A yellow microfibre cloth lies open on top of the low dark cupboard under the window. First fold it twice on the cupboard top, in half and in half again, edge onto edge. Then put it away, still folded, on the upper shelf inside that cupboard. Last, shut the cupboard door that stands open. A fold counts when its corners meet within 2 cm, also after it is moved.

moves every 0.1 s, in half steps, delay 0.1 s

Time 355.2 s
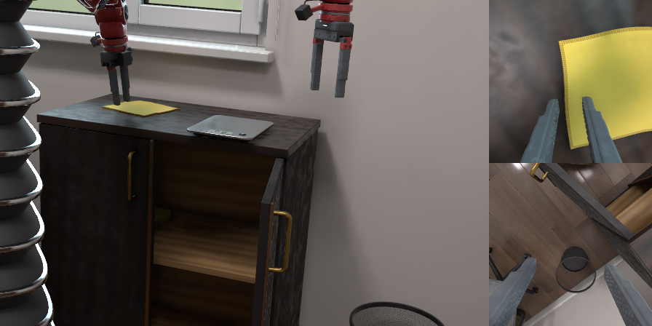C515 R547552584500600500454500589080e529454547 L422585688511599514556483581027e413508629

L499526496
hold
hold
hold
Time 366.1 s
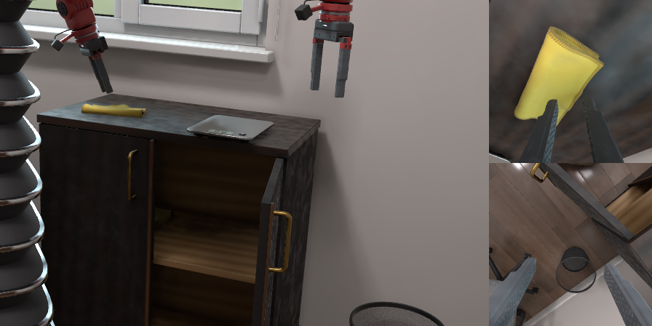C515 R547551584500600500454500589080e530454547 L411576687533593514444508583029e404475648

L462496486489410490500
L461496483489410490503
L459496483490412492500
L463496484490416492500
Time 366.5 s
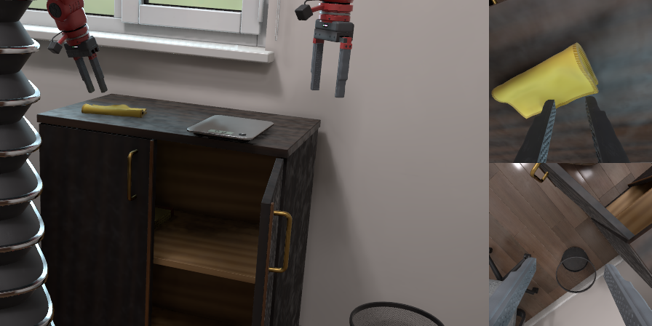C515 R547552584500600500454500589080e530454547 L405576685529593524411516543035e399471643

L472498488493440496500
L487498491
hold
hold
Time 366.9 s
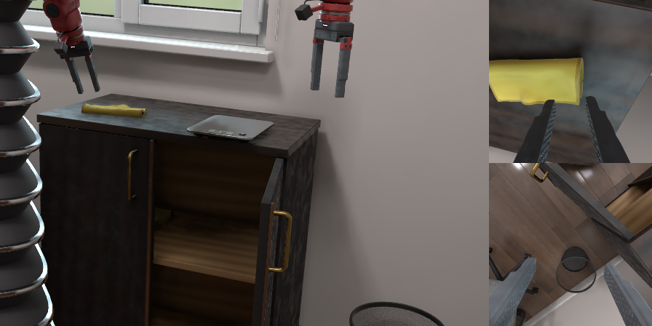C515 R547551584500600500454500589080e530454547 L400576683521593530402521505035e396469640

hold
L498496499
L493496497
L482496500500498500500
L467498502499496502500
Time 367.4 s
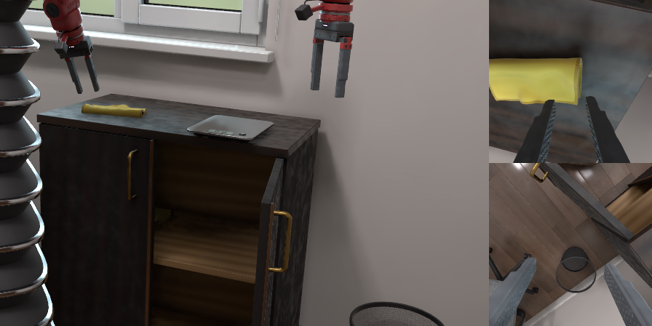C515 R547551584500600500454500589080e530454547 L400576683521593530402520505035e396469640

L452498505499494504500
L440496506497494507500
L430496506498492509500
L422494508496492509500
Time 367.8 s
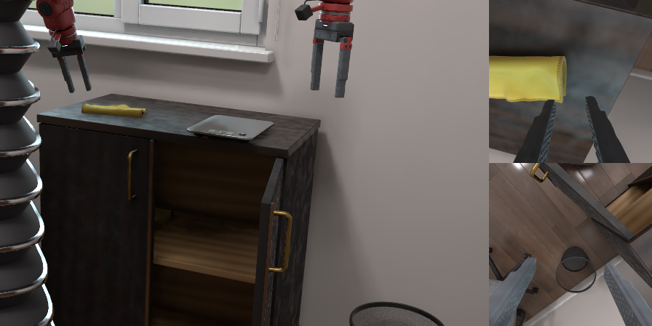C515 R547552584500600500454500589080e530454547 L393576684518594529402519502035e395470640

L416490510496492509500
L417488514496492509500
L419484515496492511500
L426486516496494511500
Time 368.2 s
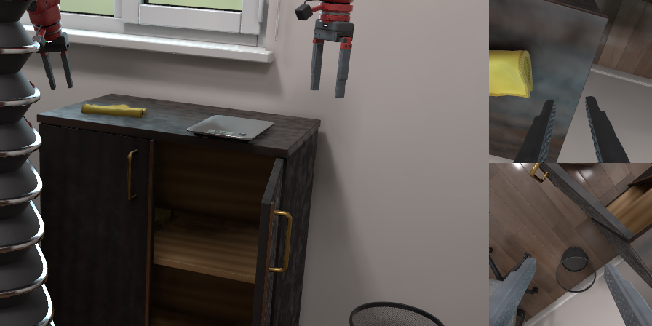C515 R547551584500600500454500589080e530454547 L380575686512595528401514497035e392473641

L439484519496496509500e496530507
L448486516494496508500e497540503
L466488514493498506500e502544500
L483490514491498506500e506544501
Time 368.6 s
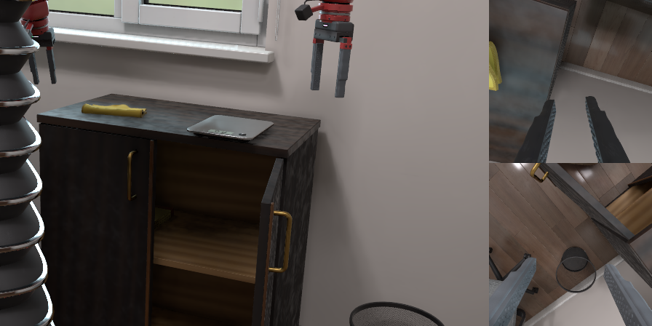C515 R547552584500600500454500589080e530454547 L368573689506597525401508494035e391477642

L498496511491500504500e508544498
L516498508490502502500e510546498
L530500507492504500500e511546493
L550504502491506498500e516548490
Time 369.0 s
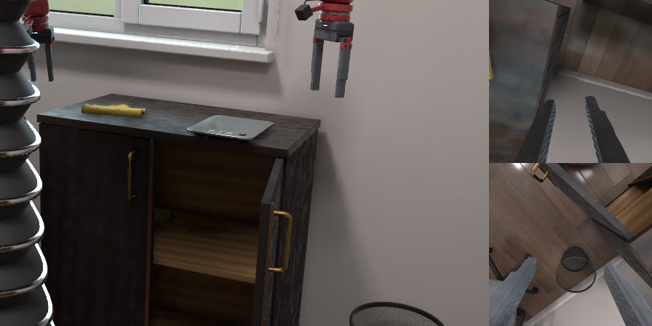C515 R547552584500600500454500589080e530454547 L367572692503598519400505493035e392485642

L562504500491508498500e520546491
L568508494491510496500e519546485
L571508487491510496500e520542487
L573510480490508494500e519540485
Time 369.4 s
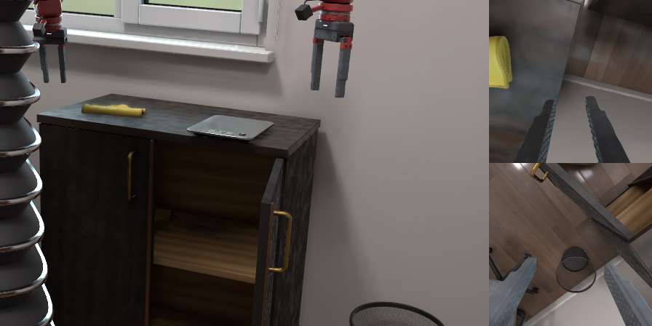C515 R547552584500600500454500589080e530454547 L376573692505599514400505497035e395493640

L571508477490506494500e521534483
L568510474492506494500
L562506475493506496500
L555508472493506496500
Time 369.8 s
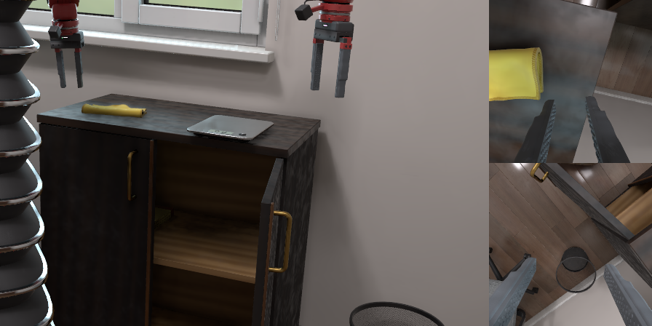C515 R547552584500600500454500589080e530454547 L389575689508599508400508501035e398499636

L545504475493506496500
L537502481
L525500484
L516500488498502499500
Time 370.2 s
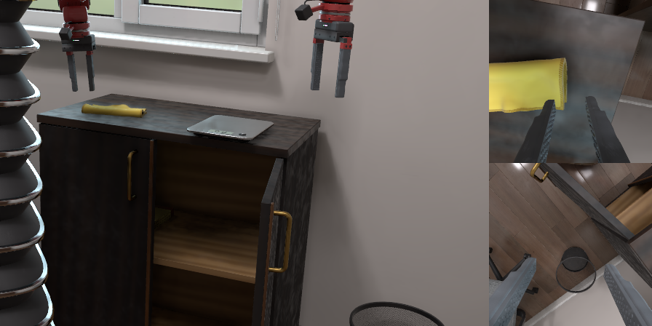C515 R547552584500600500454500589080e530454547 L397577685510599504401510504035e400503634

hold
hold
hold
L501516498517496492500
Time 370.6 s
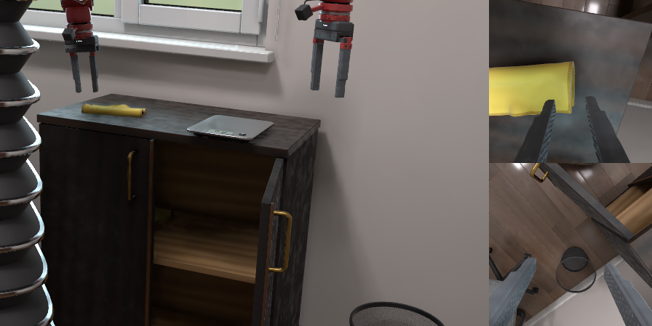C515 R547551584500600500454500589080e530454547 L399577684510599503401510505035e401503633

L505532497532494486500
L509546494541494482500
L511544495541494482500
L509542496532494486500
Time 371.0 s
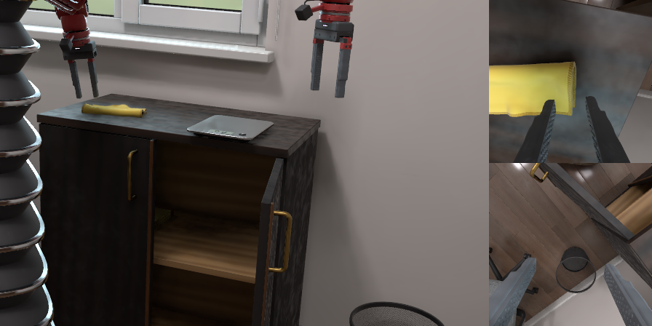C515 R547552584500600500454500589080e529454547 L400582684515597516401515504035e396511624

L504538499
L502524500509498496500
L501512498503500497492
L503502497
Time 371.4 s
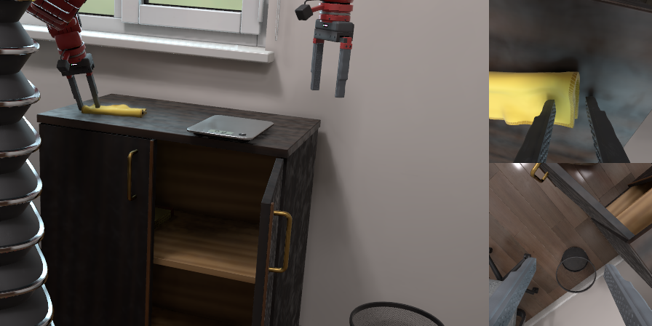C515 R548551584500600500454500589080e530454547 L401588684521593529402520504035e394519615

L505504497502500500485
L510504498
L512502499500500500490
L516502498500500498490
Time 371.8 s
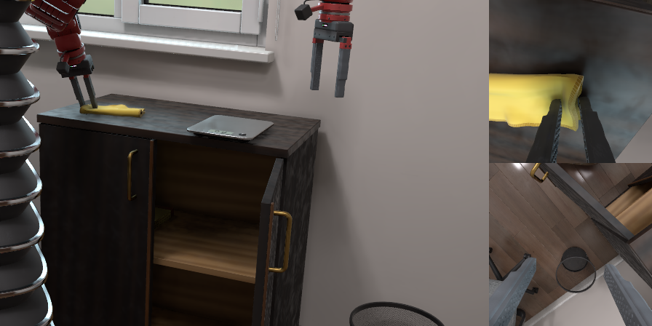C515 R547551584500600500454500589080e530454547 L401589684521593530402520504020e394520614

L512502499500500500496
L510504500
L510504498500500500495
hold
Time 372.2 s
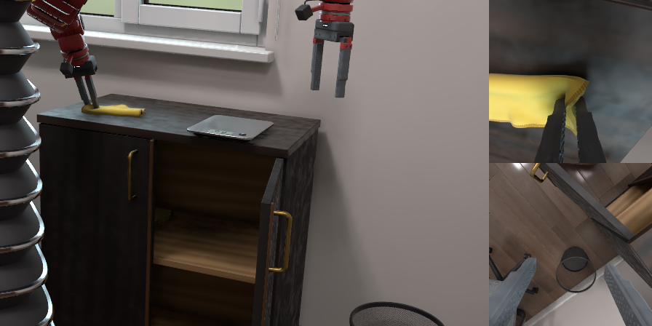C515 R547551584500600500454500589080e530454547 L403589684521593530402520504010e395520614

hold
hold
L502504500
hold
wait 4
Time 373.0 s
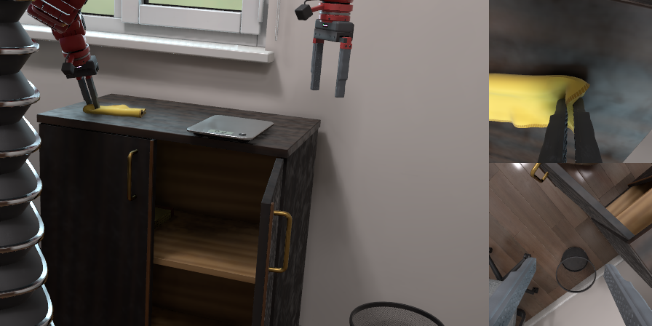C515 R547551584500600500454500589080e530454547 L404589684521593530402521504007e396520614

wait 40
L501500498500500502500
L508486498501500512500e520504497
L514468497499500523500
L516452498502500533500
L516444498502500534490
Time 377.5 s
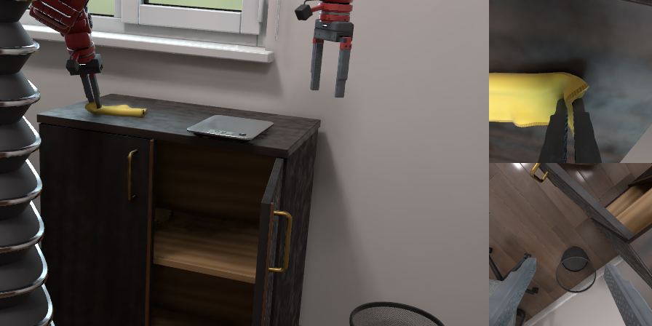C515 R547552584500600500454500589080e530454547 L406586684514594530401513504006e398520613

L510460498502500524500
hold
hold
L498496500500500502500
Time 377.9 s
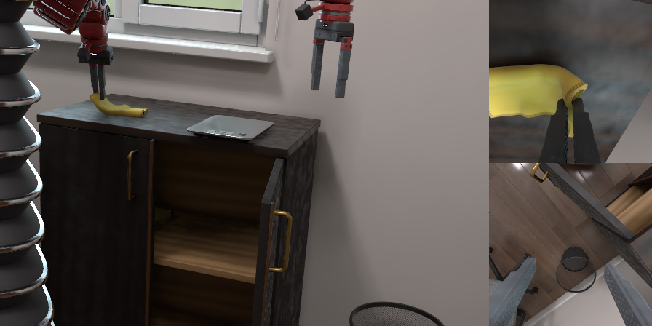C515 R548551584500600500454500589080e530454547 L407581683501595531400500504005e402519613

L500496498
hold
hold
L500496498
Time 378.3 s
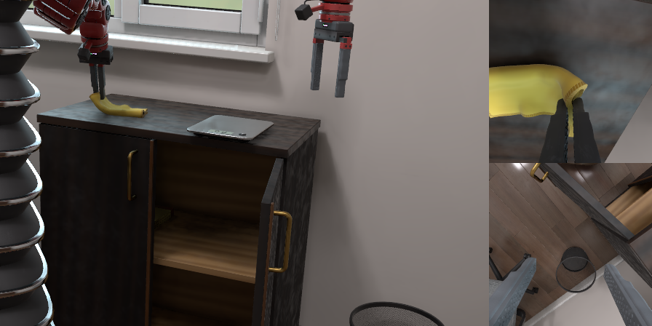C515 R547551584500600500454500589080e529454547 L407581684501595531400499504005e403518613

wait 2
L522482497500500518500
L544468496501500537500
L567462496502500553500
L571470495502500559500
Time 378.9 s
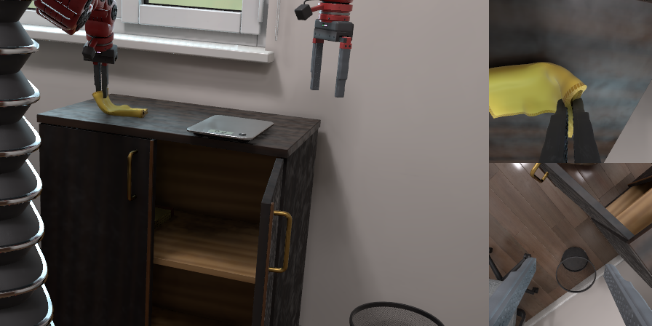C515 R547551584500600500454500589080e530454547 L410579683494595531400492505005e407518613

L573484495502500561500
L573496497503498563500
L571508495505498563500
L567512494504498561500
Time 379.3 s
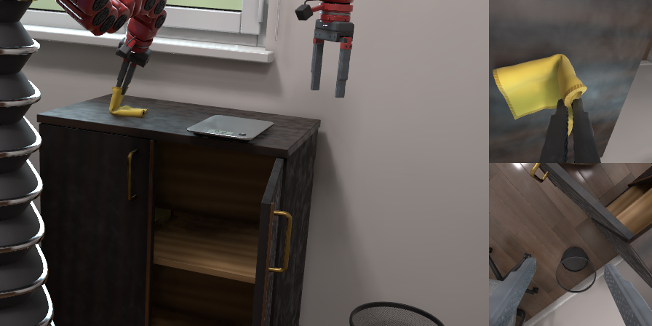C515 R547551584500600500454500589080e529454547 L422576683463587532409459504005e428518616

L558514492505500554500
Re503502503 L547518491503500547500e656504498
L539520493503502538500e640496500
L529528493501502529500e622482510
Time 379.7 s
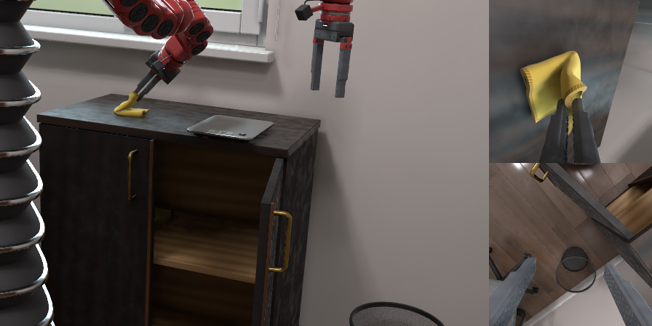C515 R548552584500600500454500589080e529453547 L432579683437570533426433502005e454519617

L523526494500504518500e592474513
hold
L505506495
hold
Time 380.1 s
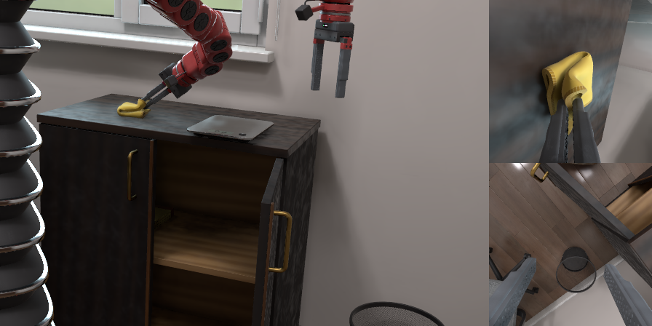C515 R548552584500600500454500589080e529453547 L437583683429561534436423502005e470517618

hold
L499496496
hold
L500494500502502500500
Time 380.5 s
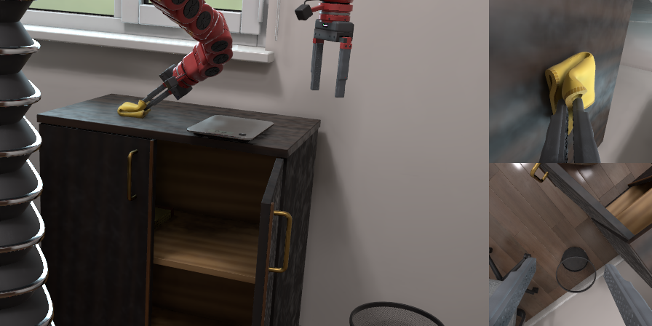C515 R547552584500600500454500589080e529453547 L437584683429561534436423503005e471516618

L501496504504504499519
L499496504504506499500
hold
hold
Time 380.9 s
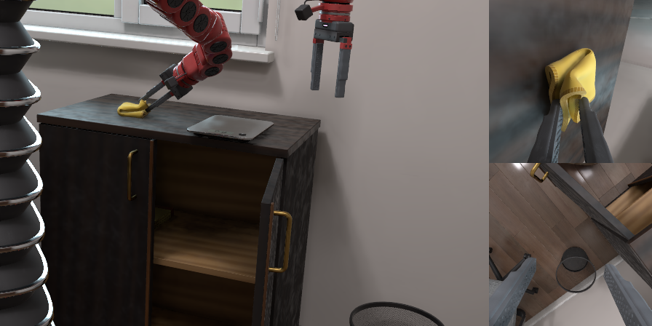C515 R547551584500600500454500589080e529453547 L437584683430561537435424503024e470518617

L501494498
L516478490
L532460480501500498500
L527454477499498488500
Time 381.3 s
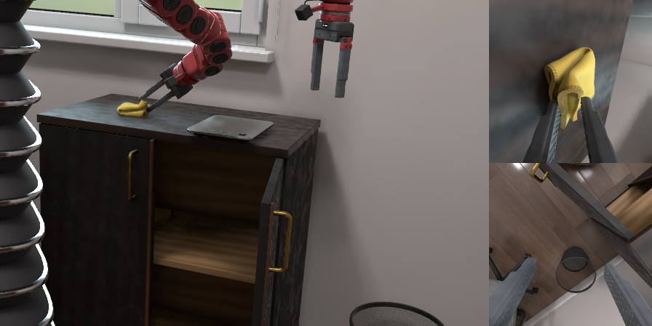C515 R548552584500600500454500589080e529453547 L439582683430561537435424503024e469519616

L510458483498498476500
L490468492497498464500e405492508
L469476499495498452500e369480519
L461478507494498442500e342466527
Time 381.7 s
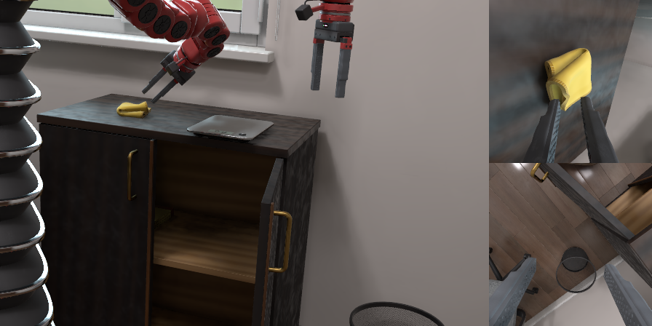C515 R548552584500600500454500589080e529453547 L441576681440571536424435503024e459521613

L450482508494498430500e317460525
L446486507494500421512e300454517
L445490501494500415500e300464496
L446496496498500412524
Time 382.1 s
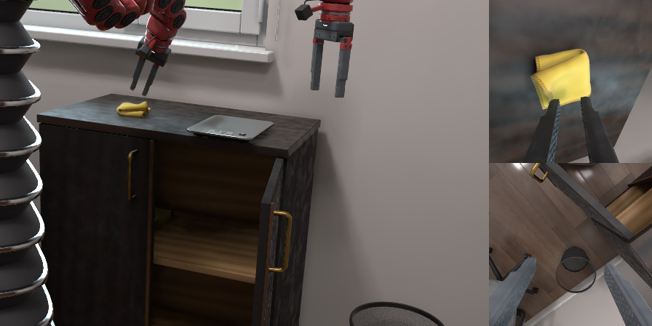C515 R547551584500600500454500589080e529453548 L433574682472590533405469504029e430515617

L446506490499498410500
L447510494501498409500
L460506495504498429500
L473500498504498458500
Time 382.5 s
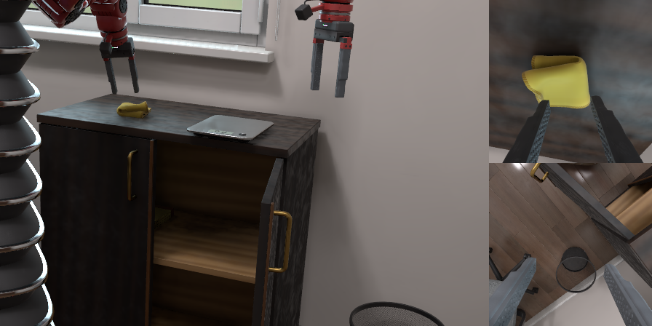C515 R547551584500600500454500589080e529453548 L425575681519593531402519504048e402514612

hold
hold
hold
hold
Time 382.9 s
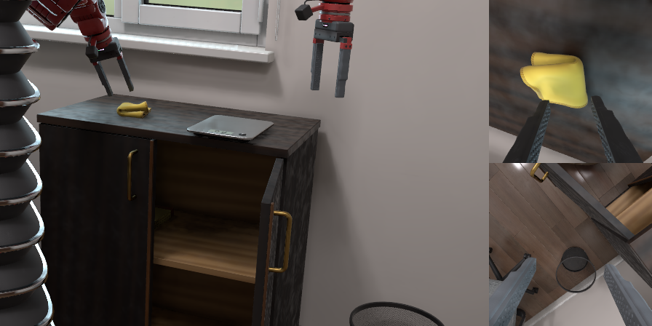C515 R548552584500600500454500589080e529453548 L422575682530589533405531504048e395516610

hold
hold
L497498497
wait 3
L501514504520494499500
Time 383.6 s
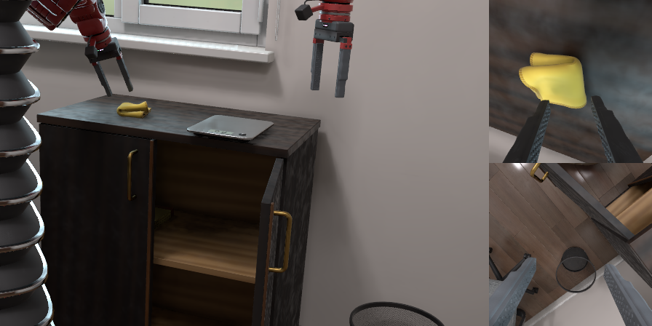C515 R547551584500600500454500589080e529453548 L422576681530589533405531504048e395516609

L504530507540488497500
L507542504547486497500
L509540502538488497500
L510542500524492498500
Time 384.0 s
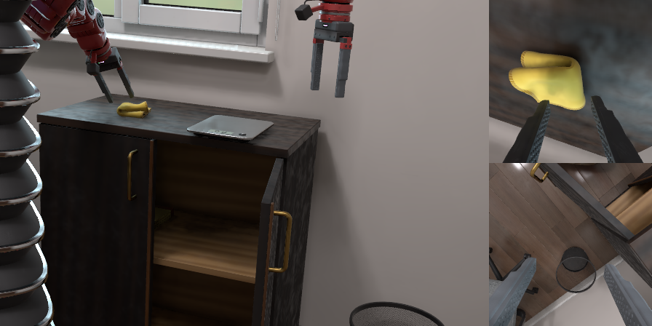C515 R547551584500600500454500589080e529453548 L423581683529581551405531504048e395522600

L512542499
L510532498
L505516495502500500489
L503506497
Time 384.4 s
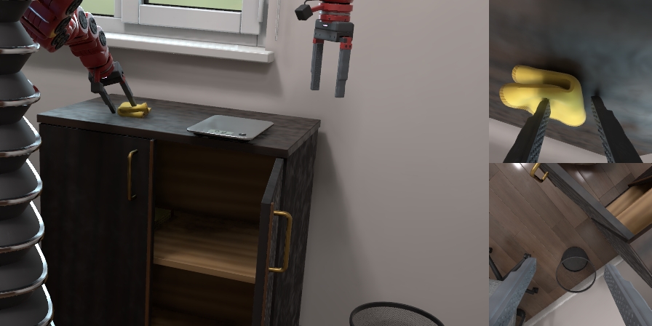C515 R547551584500600500454500589080e529453548 L425587683528577557405531504048e398528595

L507506496500500500479
L514504499
L512502499500498500490
L512504499500500498490
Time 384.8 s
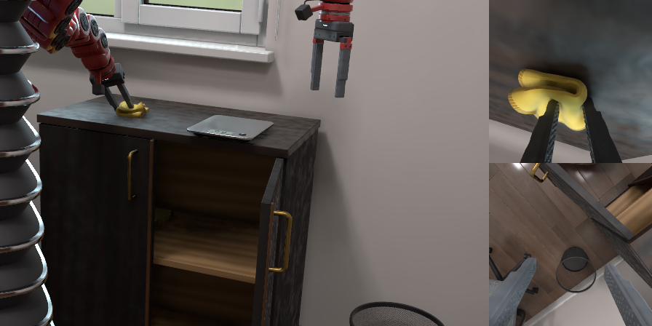C515 R547551584500600500454500589080e529453548 L426588683527577558405531504021e399529594

L510504498500500500491
L512506499500500500491
L512506499500500500491
L508506498498500500492
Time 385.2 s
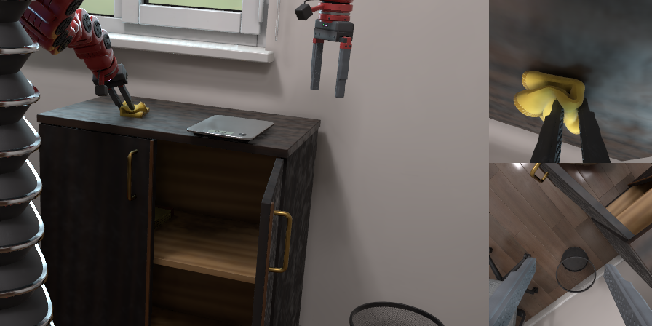C515 R547551584500600500454500589080e529453548 L428588683527576558405531504013e400529594

L504508499498500500494
L503508497498500500494
L501504498498500500495
L506484499498500500495
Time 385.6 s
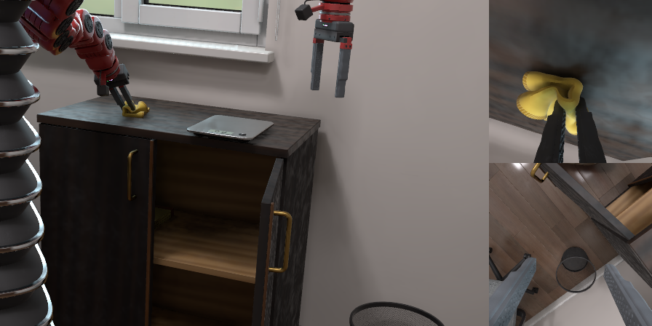C515 R547551584500600500454500589080e529453548 L428588683527576559405531504011e400529594

L508462498496500499495
L513438493494502499500
L516420488489504498500
L516412480482508500500
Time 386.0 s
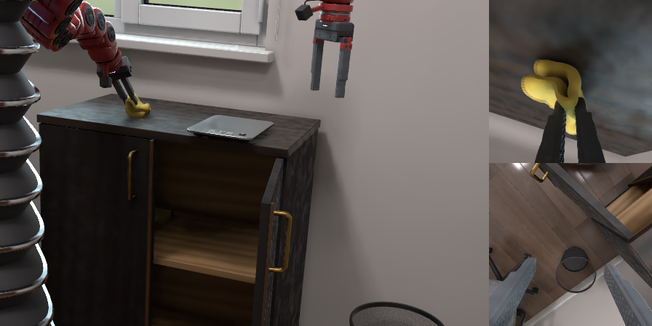C515 R548552584500600500454500589080e529453548 L430582682527578556405531504010e400527594

L517410475477508499500
L511434479482508500500
L505464486488504501500
L501488494
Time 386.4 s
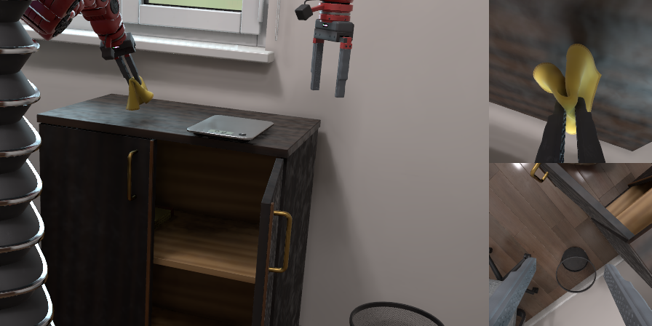C515 R547551584500600500454500589080e529453548 L433569679529583547405531504010e398520599

hold
hold
hold
hold
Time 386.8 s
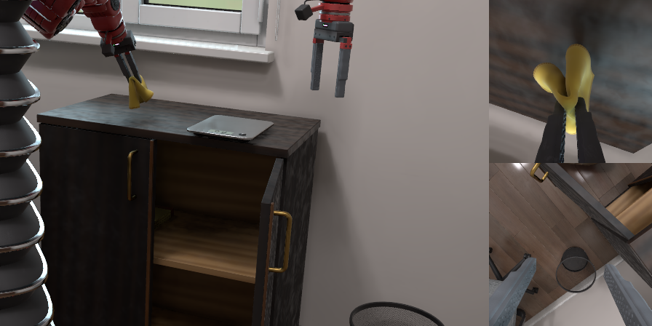C515 R547551584500600500454500589080e529453548 L433568679529584546405531504010e398519600

hold
hold
hold
hold
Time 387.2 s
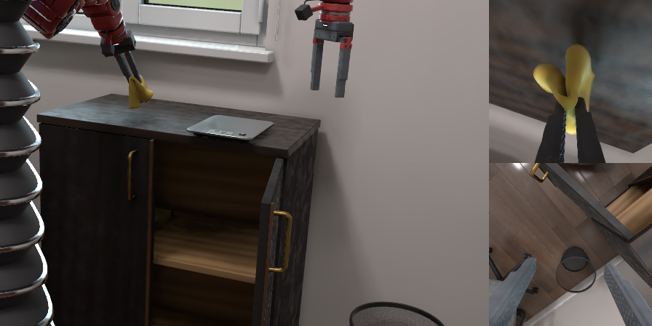C515 R547551584500600500454500589080e529453548 L433568679529584546405531504010e398519600

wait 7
R505510497506484499492 L516498453494506501500
R511522495511468495484 L530498411488510503500
R517532494515456494500 L542500375485514506500
R517532494517452494480 L543502362483516506500e504502439
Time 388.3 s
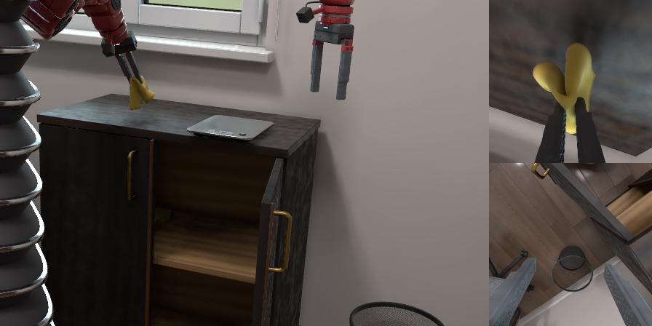C515 R548553584501600502447499585076e530455546 L435568674529585543405530505010e398519597

R518532496517450494500 L545504362481518505500e506502441
R515534494515450494492 L546504364481518505500e500492447
R515534494515450494500 L549508367481516505500e493484454
R516532496515452494492e520530471 L550512375483516506500e497484460
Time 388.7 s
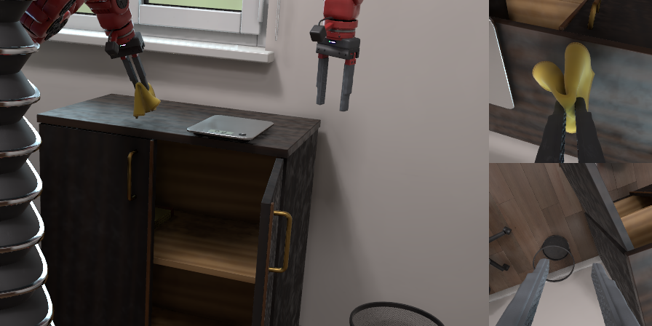C515 R551559583502599511425494566048e532461539 L442568651530590533405528511010e399520586

R511528495513460495500e516520480 L546516399486514503500e505494470
R509520494511470495500e514512489 L540516425490510502500e511502479
R508514498509478496500e510510491 L533514449494508501500e499490496
R506512499508480498500e511510493 L531514458497508503500e479460517
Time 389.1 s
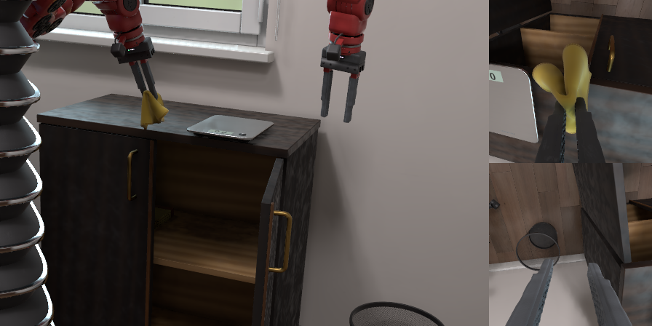C515 R554565583501598519411492545040e535465535 L450571634529593524405526516010e399518580

R505512497508480498492e513512493 L533518455496508501500e471440534
R507518496509470496500e518518490 L547530446495508503500e499474521
R509526496511462495492e522532478 L566544433495510503500e536518504
R513532493513454495500e527548467 L583556425495512503500
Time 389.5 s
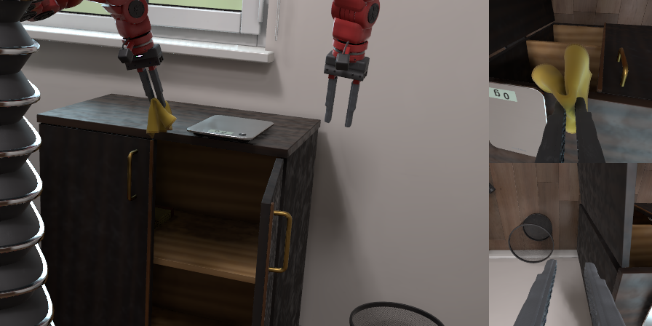C515 R555567583499597524406491533032e537467534 L456574626528594521405525519010e396511583

R515534492515452494492 L591560423497512505500
R513534495517450494500 L593562424497512505500
R516532496517450494493 L590562427499510504500
R511532495517450494500 L586558436506508499500
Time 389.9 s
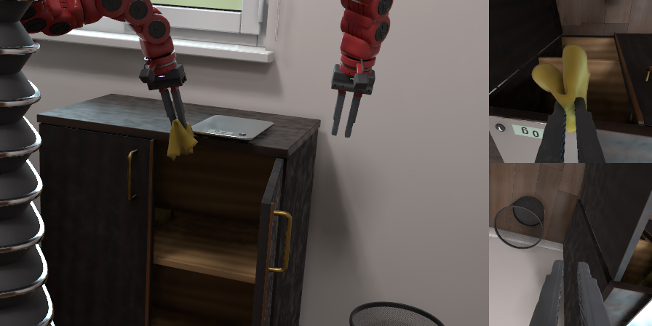C515 R557573582495595531400493505016e541476528 L471585614527595517406523524010e406519583

R515532494517452494492 L579554442515504494500
R513534493517452494500 L567548453527498485500
R513532493515454494500 L557538462536494479500
R508524492511468495500 L537522475531496482500
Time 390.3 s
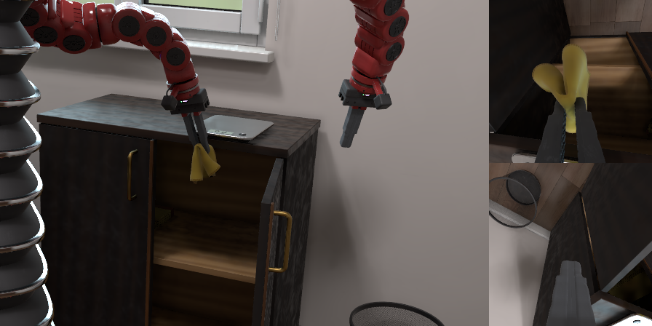C515 R560579582487592537403496476000e543489522 L485595605529593522407522528010e416527581

R503512493505482497500
hold
hold
hold
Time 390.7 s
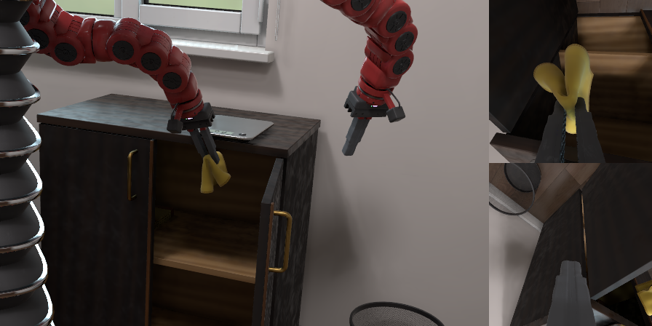C515 R561582581483590539408500462000e542497521 L489598601535587535408526529010e416532575

R498498499
hold
hold
R497496497 L500498500
hold
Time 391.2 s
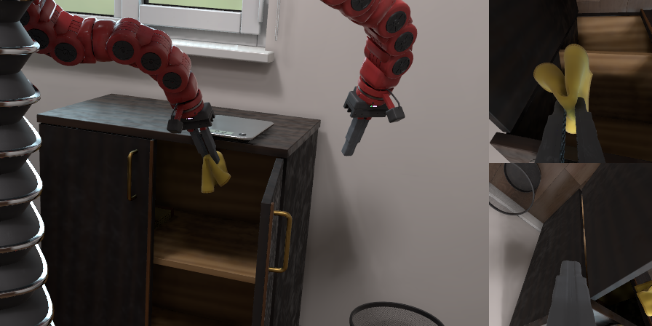C515 R561582581483590539408500462000e542497521 L489598602535587535408526529010e416532575

hold
R498496499
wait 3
R498502499 L498504500e501508494
R498512499e500514502 L498512500e501518494
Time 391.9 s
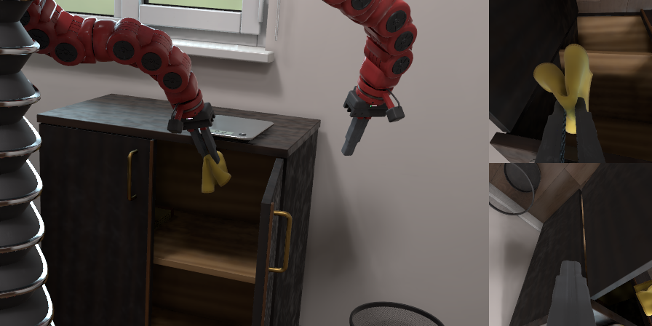C515 R561582580483590539408500462000e542497521 L490598602535587535408526529010e416532575

R498524499e500526502 L498524500e501530496
R498538499e500540502 L500536498e500540500
R498548500e499552502 L500550498e500550502
R498560500e497564505 L500560498e502558501
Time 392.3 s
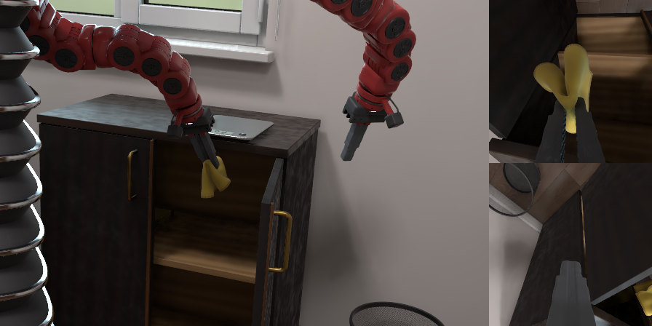C515 R561586580483591539408500462000e542501521 L490602602535587535408526529010e416536574

R498562500e495566505 L500564500e502560500
R498560499e497562503 L500558500e502556500
R500550498e498554500 L500550498e500552500
R498548499e500552500 L500548498e500550502
